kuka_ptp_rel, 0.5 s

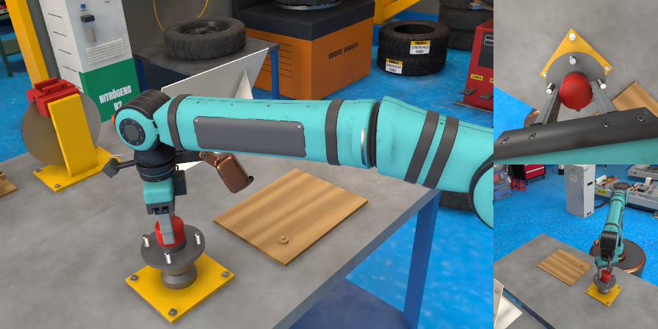R joints -35 21 73 0 86 150, 726 457 139, 0 0 -100, 90 -43 0, 53. Camera 31 674 689, 75 -43 -51, -53 -85 -7

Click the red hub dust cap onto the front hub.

PTP_REL {A1 -0.01, A2 -0.14, A3 0.18, A4 -0.02, A5 -0.32, A6 0.01}
GRIP(84.2)
